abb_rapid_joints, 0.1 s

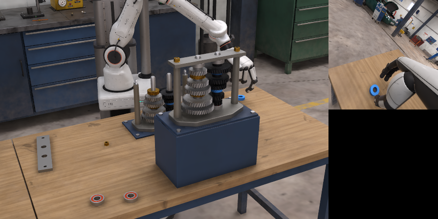R joints -75 17 109 -51 33 57, 276 586 871, 0 -1 -100, 74 67 0, 60, tips 21 26 177, 34 107 178, 9 107 178, -14 57 94, -30 55 85. Torso joints 425. Base. Camera 2159 -73 1676, -90 13 -43, 16 99 -2
MoveAbsJ [-74.8,17.2,108.6,-51.0,33.4,57.1], vmax, fine, tool0;
g_MoveTo 60.3;
Set_thumb [21.3,25.8,176.8];
Set_index [33.8,107.4,178.0];
Set_middle [9.2,107.4,178.0];
Set_ring [-14.1,57.1,93.7];
Set_little [-30.4,55.3,84.5];
Set_torso [425.0];
Set_base [0.0,0.0,0.0];

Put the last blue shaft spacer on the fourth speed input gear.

MoveAbsJ [-74.7,19.0,109.7,-54.8,30.6,63.1], vmax, fine, tool0;
g_MoveTo 60.2;
Set_thumb [21.2,25.6,176.7];
Set_middle [9.2,107.3,177.9];
Set_ring [-14.1,57.2,93.0];
Set_little [-30.0,55.6,84.2];
Set_base [0.2,0.0,0.0];
